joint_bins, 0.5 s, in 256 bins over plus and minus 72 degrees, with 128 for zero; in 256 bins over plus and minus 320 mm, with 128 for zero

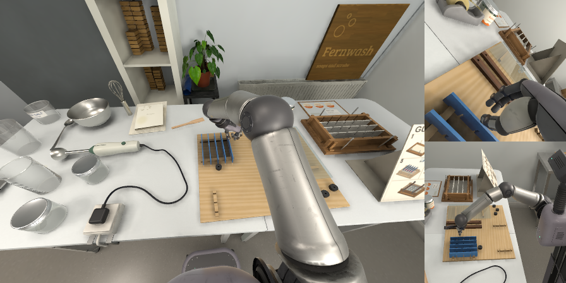R joints 123 -5 14 68 132 73 -54, 575 -146 72, 0 0 -100, -1 -100 0, 12, tips 13 28 104, 20 53 105, 5 53 105, -8 34 55. Torso joints 844. Base. Head -6 49. Camera 129 -9 564, 66 -6 -75, -10 -100 0

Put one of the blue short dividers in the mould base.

127 127 129 128 128 128 129 42 128 128 128 128 128 128 128 128 128 128 128 128 128 128 128 128 128 128
